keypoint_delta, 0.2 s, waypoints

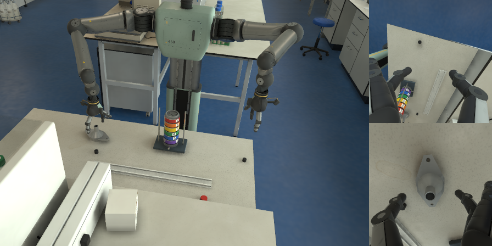R -427 1077 1445, -1 100 0, 45 0 89, 103, tips 0 -62 145, 23 103 129, 0 59 147, -23 102 129. L 390 848 1231, -1 100 1, 2 1 -100, 79, tips 0 49 145, 23 -102 129, 0 -48 147, -23 -102 129. Base. Camera 1162, 4 58 81, 100 -7 0

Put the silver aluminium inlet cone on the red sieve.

R499500500494501487507501513t500491501i500482513m500509501r500485511 L501500500499501495499500504t500500500i500500500m500500500r500501500 B499500500
